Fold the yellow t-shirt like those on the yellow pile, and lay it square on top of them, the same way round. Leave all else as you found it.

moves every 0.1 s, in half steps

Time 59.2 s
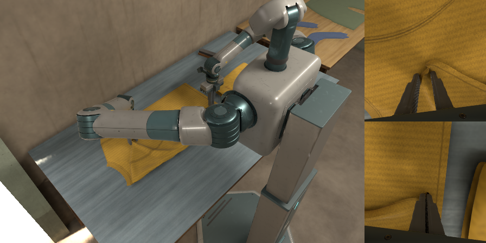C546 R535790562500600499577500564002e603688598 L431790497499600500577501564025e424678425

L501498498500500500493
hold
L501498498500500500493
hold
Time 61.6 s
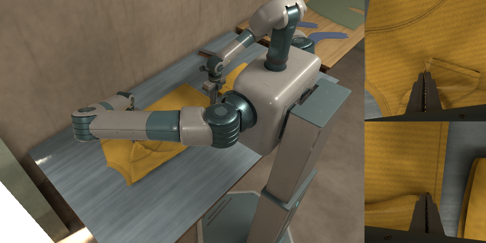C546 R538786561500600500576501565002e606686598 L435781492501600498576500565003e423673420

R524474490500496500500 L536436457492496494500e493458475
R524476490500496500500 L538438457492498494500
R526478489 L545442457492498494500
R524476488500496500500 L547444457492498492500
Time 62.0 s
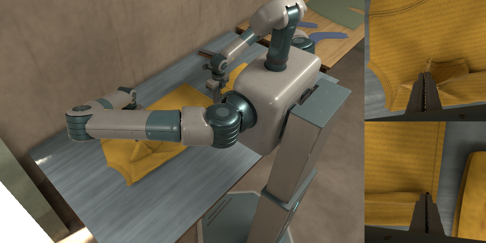C546 R542782559500600500575501566002e610684599 L442770485505600494575500566003e422666414

R523476486 L550444454490496492500
R523476484 L551444451489496490500
R525476483499498498500 L553444451489496490500
R525476483 L556446452489496488500e500472484
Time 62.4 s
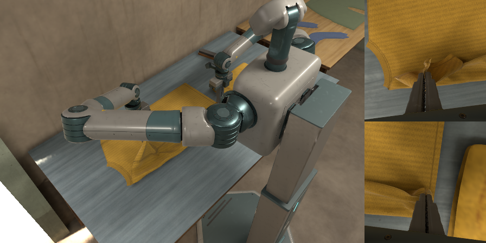C546 R546778556500600500574500568002e613682599 L451761477510599489573500568003e421662409

R526478483500498500500 L555452448489496488500e500472485
R526478481500498500500 L557456448489498488500e502478483
R528480480 L560464445489498490500e499486482
R525482479500496500500 L562470446489498490500
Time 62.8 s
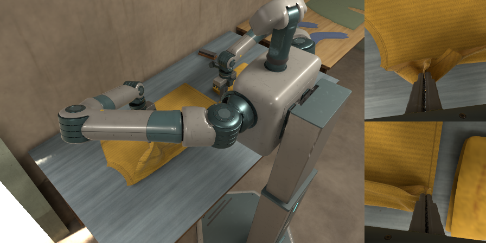C546 R550775553500600500573500568002e616681599 L461754468516597483572500569003e421657406

R526480481 L561476447489496490500
R526488481 L562488446489496488500
R526488481500498500500 L562494446489496488500
R525490479 L565500448489494488500
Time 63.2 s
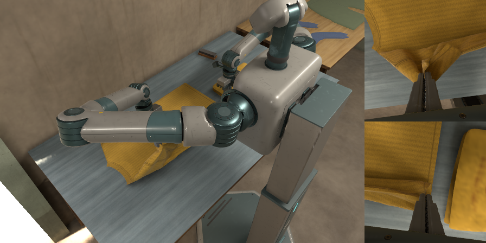C546 R554773550499600500572501569002e619679599 L471751459522595477571500571003e421657403

R525492477 L567506447488494487500e501514496
R527494476499498498500 L567512449488494487500
R527496476 L567516449488494487500
R527496476500498500500 L567520449489494488500
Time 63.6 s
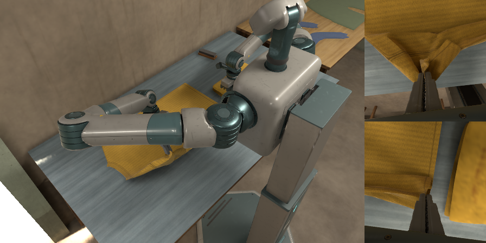C546 R559772546500600499571500570002e621681599 L483754450530591471568500573003e421660402

R528500474500498500500 L565524450491496490500
R526502474 L562528451494498491500
R525504477e501506498 L556532452494500493500
R524506479e499506496 L548534456495500495500
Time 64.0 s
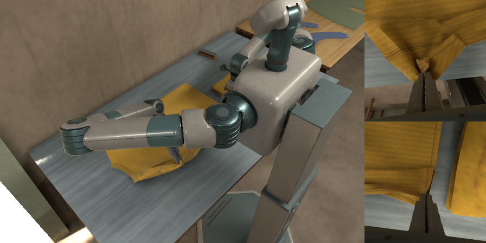C546 R563772542500600500571500571002e623682598 L493759442535588468567500574003e422667401

R518508483 L536530466497500497500
R513508488 L526522474497500497500
L515512486
L508506492
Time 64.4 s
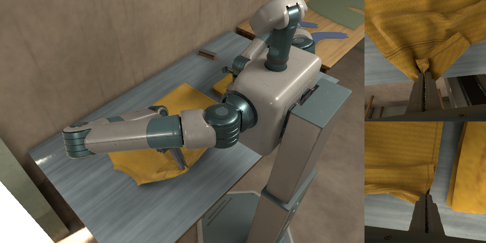C546 R565774541500600499571500571002e623683598 L497763438537587466567501574003e422671401

hold
hold
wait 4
R498496501 L496492507502500501500
R494496502 L490486515503500503500
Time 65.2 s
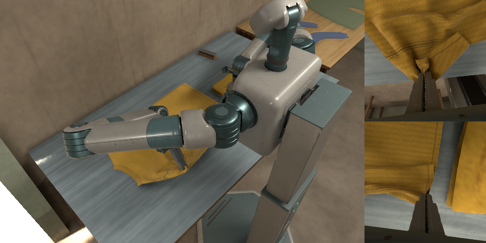C546 R565774541500600499571500571002e623683598 L497763438536587467567500574003e422671401

R489494507 L480476528505500505500e496470509
R487496512 L474472536505500505500
R484496517502500499500 L466472542506500507500
R482498519 L460472546506500507500
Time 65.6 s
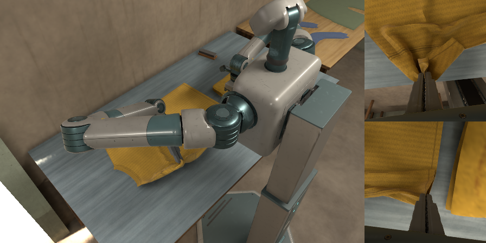C546 R562773543500600500571500571002e622683599 L492758445533589470567500574003e421666403

R480498518 L456476547508500508500
R480500518 L456482547509500510500
R480502518 L456488545509500510500
R482504517 L454494545509500510500
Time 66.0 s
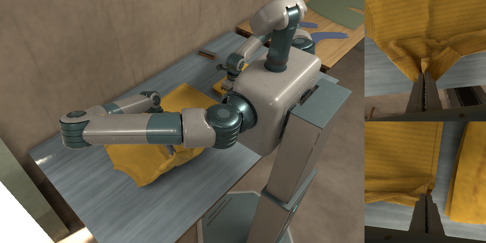C546 R559773547500600500571500571002e621682599 L484755453528592474567500574003e421662404

R482506517 L452502544511502512500
R482508517 L450510544511502512500e499494511
R482510517 L449518542512502513500e499498513
R482512517 L448524545512502513500e500500516
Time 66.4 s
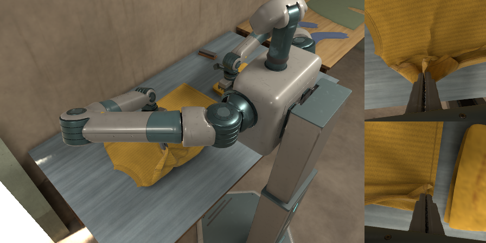C546 R555775550500600500571500571002e619681599 L475757461522595480568500573003e421661406

R484516517e490506501 L451530542512504513500e500508515
R483514515e488504501 L451534542512504513500e498510515
R485514514e488500501 L454536539512504513500
R487514514 L455538534511502512500
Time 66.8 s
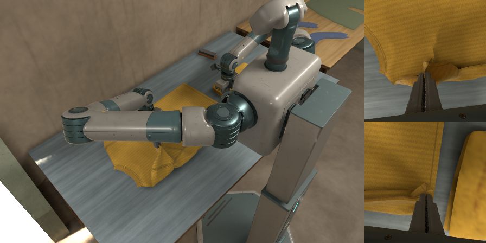C546 R552778553500600500571500571002e617682599 L466764469514598485570501572003e421663409

R487516514 L459540532511502512500
R488516511501502502500 L461542531511502512500
R488518511 L463546531511502512500
R488520511 L466548529511500510500
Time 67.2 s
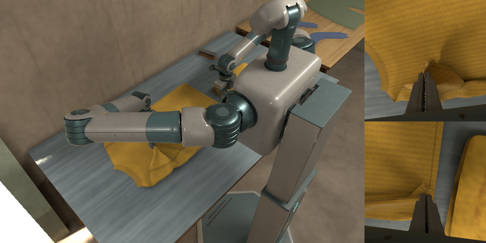C546 R550781555500600500571500570002e616683599 L459772474508599491570500571003e422666410

R488522511 L467552525511500510500
R490522509 L469556523511500510500
R491522506 L472556520511502510500e503528510
R493522506500502500500 L476552519509502510500
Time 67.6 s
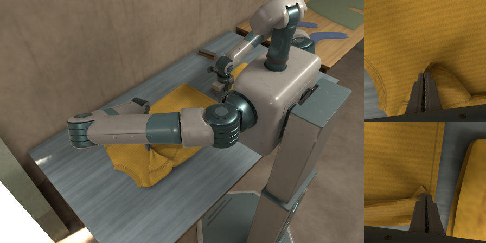C546 R548786557500600500571500570002e615685599 L454781478503600497571500571003e422672412

R495518505 L481542513508502508500
R497514505 L486532510
L493518504
L496508501502500501500
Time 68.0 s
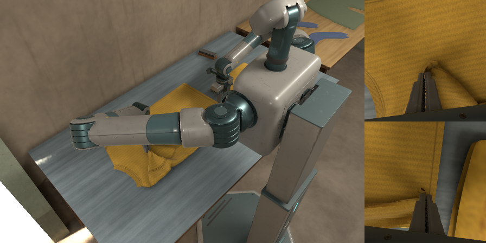C546 R547788558500600500572500569002e614686598 L451787480500600500571500570003e423675413

hold
hold
hold
R499498498499500498500 L499494498498500499500
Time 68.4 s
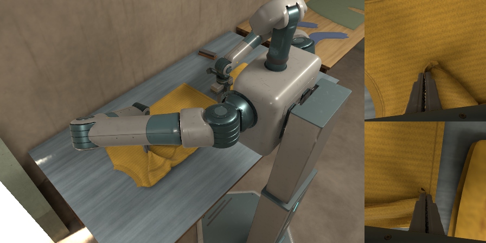C546 R547788558500600500572500569002e614686598 L451787480500600500571500570003e423676413

L498490499495500497500
R500496500497500497500 L491486498492500494500
R500496500495500495500 L488484495491498490500
R498494501494500493500 L486484493489498488500
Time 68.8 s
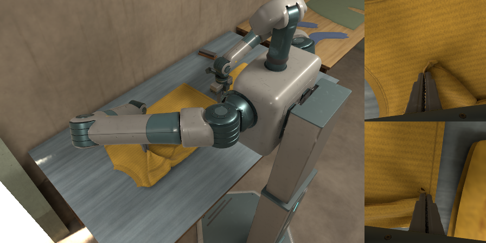C546 R547788558502600498572500569002e613686598 L449785480504600496571500571003e422674414

R498494501492500494500 L483482492486500487500
R498494501492500494500 L481484492486500487500
R498494501492500494500 L479486491486500487500
R498494501494500493500 L479490491486500487500
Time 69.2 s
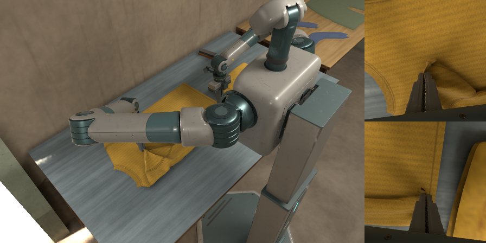C546 R546787558506600493572500569002e612685599 L446783479512598488571500571003e422673415

R500494500494500493500 L481492492489500488500
R500496500494500493500 L484494494491500490500
L488496495494500493500
hold
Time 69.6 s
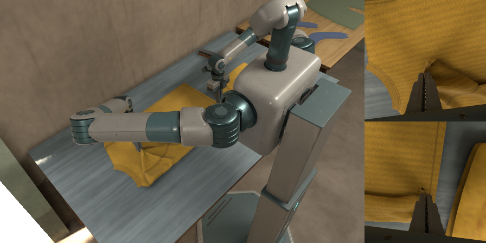C546 R546787559510599490572500569002e610685599 L443782478518597482571500571003e423673416

L499498496498500499500
L501498498e501496510
hold
hold
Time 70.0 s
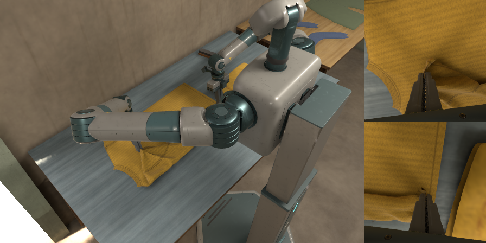C546 R546787559510599490572500569002e610685599 L443782478518597482571500570003e423673417

hold
hold
R501500498 L502502499
R502502499 L502506501502500501500
R504504499 L503514505503500503500
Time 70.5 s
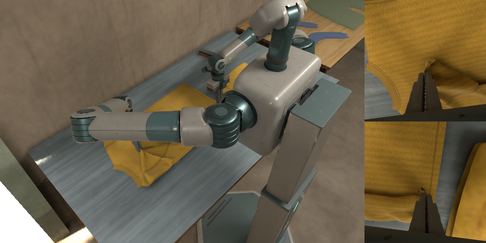C546 R546787559510599490572500569002e610685599 L443783478518597482571500571003e423673418

R504506501 L502518506503500503500
R504508501 L502520506503500505500
R504508501 L502520506505500505500
R504506499 L502518506
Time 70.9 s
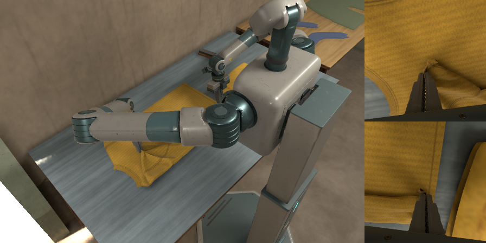C546 R547789559510599490572500569002e610686599 L443787480515598484571500570003e423675418

L503514503
L502508501502500501500
R501500498
hold
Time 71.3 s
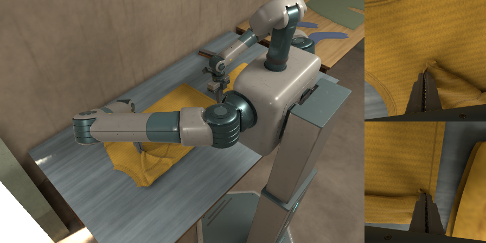C546 R547789559510599490572500569002e610686599 L443788480515598486571500570003e423676419

hold
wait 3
R500488500502500501540 L500490500501500502540
R498476501503500503540 L498478501503500503540
R498462501505500505540 L498464501503500505540
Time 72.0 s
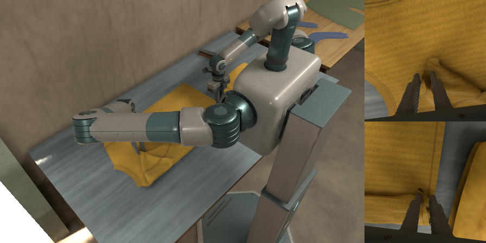C546 R547787559509599491572500569034e611685599 L443787480514598486571500570038e423675418

R497454503505500505516e503472505 L499454498506500507522
R494442502505500505500 L501446496506500507500
R488434503505500505500 L501440489508500508500e494460470
R485430500506500507500 L502436485508500508500e494456462
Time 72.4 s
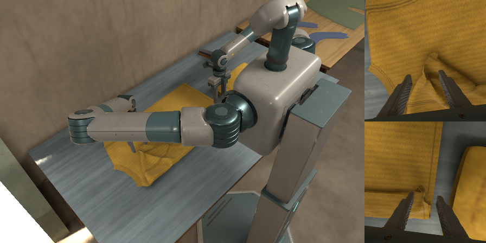C546 R546778560506600494572500569050e612680600 L443778480510599490571500570060e422670414

R485430498506500507500 L504436482508500508500e496460460
R482432496505500505500 L505436480508500506500e497462464
R482434494505500503500 L506434482506500507500
R477434492 L505436480
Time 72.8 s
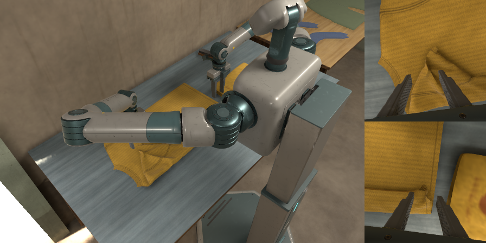C546 R542767559502600497572500569050e612674601 L443767477505600495571500570060e421662406

R474436488502500501500 L505434480503500503500
R471436483 L507436480
R468438481502502501500 L509436479503500503500
R468438481e459464500 L511438479
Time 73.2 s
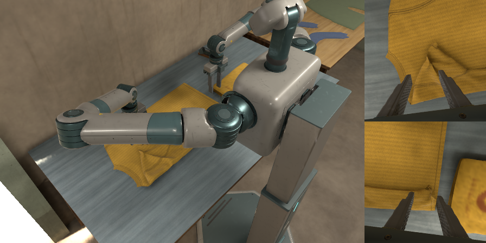C546 R537756557501600499572500569050e607670601 L444756474503600497571500570060e422656400

R468436481 L512438476503500503500
R467438478 L514438476
R465440476501500502500 L514440476502500501500
R465444476 L514442476502500501500
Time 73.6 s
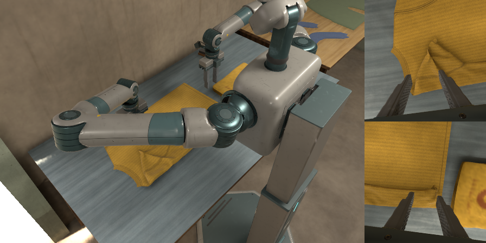C546 R531745554501600499573500568050e600663601 L446745470501600499571500570060e423651393

R468450480501502502500 L512450476502500501500
R473460482 L511460479
R480470487 L508470483501500502500
R489484490 L506480490
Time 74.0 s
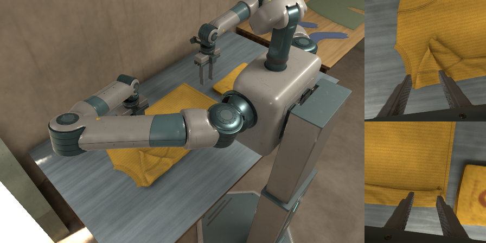C546 R526737551500600500573500568050e594659600 L448738466500600500571500571060e424648388

R497492495
hold
hold
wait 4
L502498501
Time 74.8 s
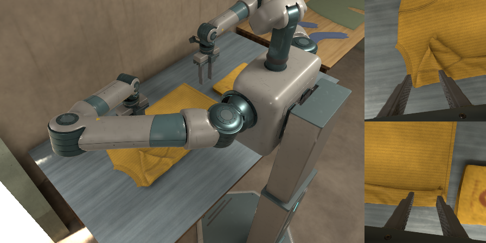C546 R525737550500600500573500568050e593659600 L448737465500600500571500571060e424648387

hold
hold
hold
L501500496500506500540
L498502492500512500540e501498498
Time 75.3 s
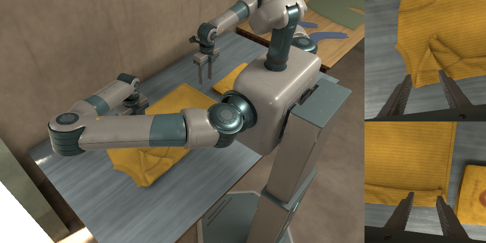C546 R525737550500600500573500568050e593659600 L448737466500600500571500570061e424648387

L495508489500518500540e501502496
L493512487500524500516e501502489
L490516486500532500500
L488522485500536500500
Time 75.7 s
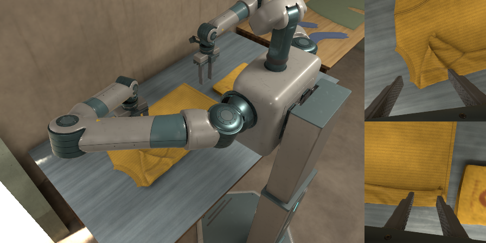C546 R525737550500600500573500568050e593659600 L447739464500600500580500559106e424648385

L488522485500538500500
L488528485500538500500
L488530485501538502500
L488534485501538502500
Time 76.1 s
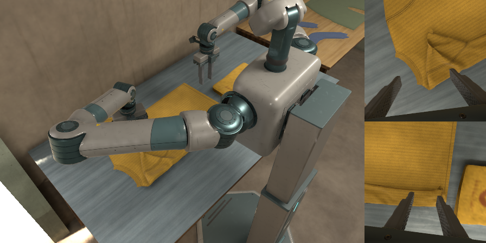C546 R525737550500600500573500568050e593659600 L444744461500600500592500539108e424651383

L488536485500538500500
L490538486500536500500
L492542486500536500500
L492542486501538502500e499516496
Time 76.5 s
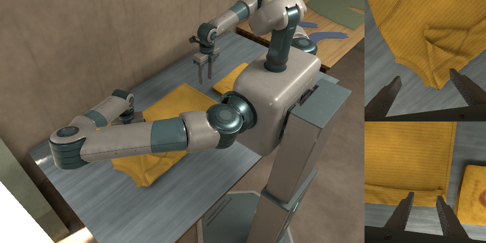C546 R525737550500600500573500568050e593659600 L442751459500600500598500517108e424655381

L494546485500538500500e499516502
L493546487500538500500e498518501
L493546487500538500500e498516507
L493546489501538502500
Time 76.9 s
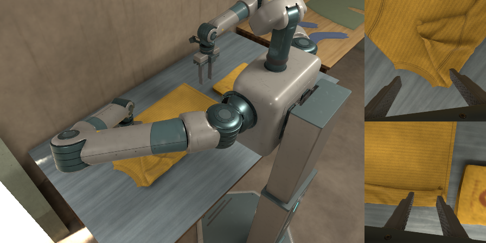C546 R525737550500600500573500568050e593659600 L440760457500600500600500494108e424658381

L491546490501538502500
L493550489500538500500
L493554489500538500500
L496560491502538499500e500538506
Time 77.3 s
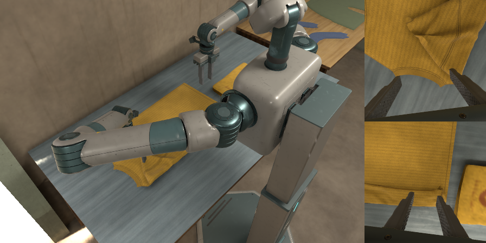C546 R525737550500600500573500568050e593659600 L439768455500600500596500471108e424661381

L496566491502536501500e501548504
L496568491501536502500e500546506
L496566491501534502500
L496562493500532500500
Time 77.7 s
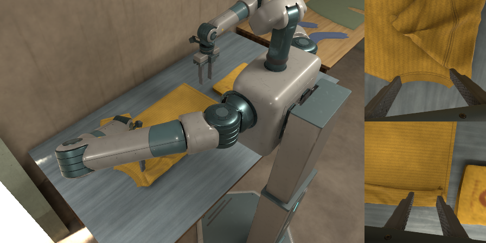C546 R525737550500600500573500568050e593659600 L438781454500600500587500450108e424668382

L498552492500526500500
L499538496500520500500
L501522496
hold
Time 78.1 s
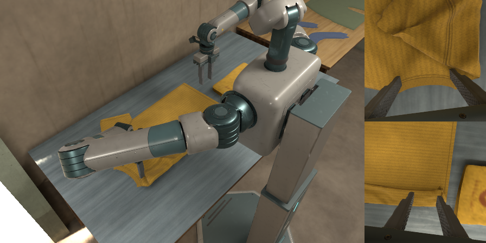C546 R525737550500600500573500568050e593659600 L437788453500600500579500439108e424672384

hold
hold
L502498499
L500504500
L500508500
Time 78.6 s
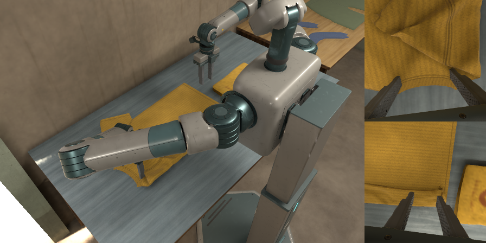C546 R525737550500600500573500568050e593659600 L437789453500600500579500439108e424672384

L502508499
L502504499
L502502499
L502502499
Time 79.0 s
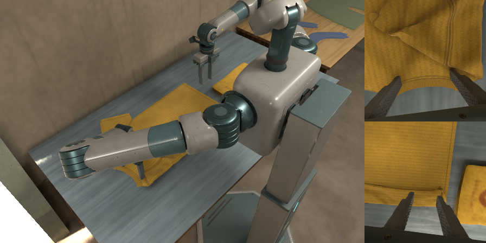C546 R525737550500600500573500568050e593659600 L437790453500600500579500439108e424673385

L502502499
L502502499
hold
hold
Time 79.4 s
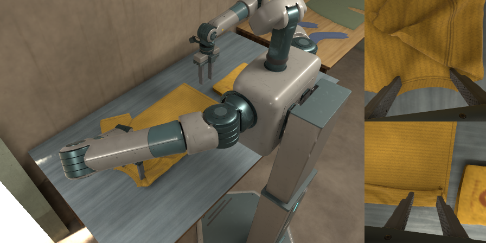C546 R525737550500600500573500568050e593659600 L437791453500600500579500439108e424674385

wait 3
L502500499
hold
L502502499
L502502499
hold
L500500500500502500500
L498502501
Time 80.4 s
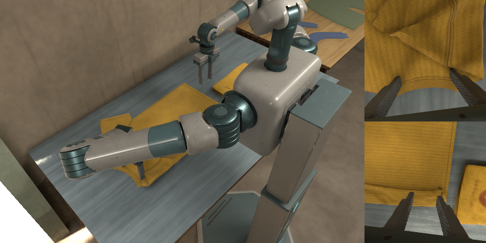C546 R525737550500600500573500568050e593659600 L437791453500600500579500439108e424674385

L496502501500504500500
L492500502
L488500501500504500500
L484500502500506500500
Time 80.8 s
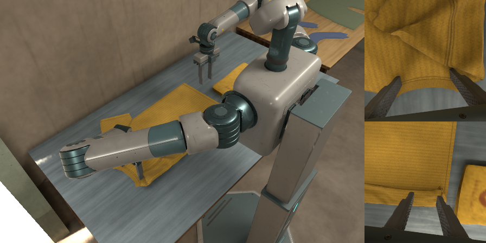C546 R525737550500600500573500568050e593659600 L435791453500600500578500437108e424674385

L484502502500506500500
L482502503500508500500
L482500503501508502500
L480500503501508502500
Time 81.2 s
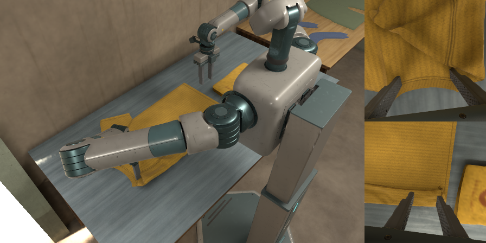C546 R525737550500600500573500568050e593659600 L432791454500600500575500433108e424673386

L480500503500506500500
L483500505500506500500
L485500504500506500500
L484500502501506502500
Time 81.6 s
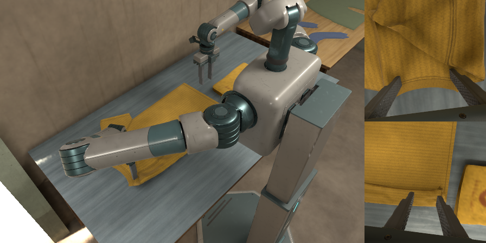C546 R525737550500600500573500568050e593659600 L429791454500600500572500431108e424673386

L486500502
L490500501500504500500
hold
L496502501
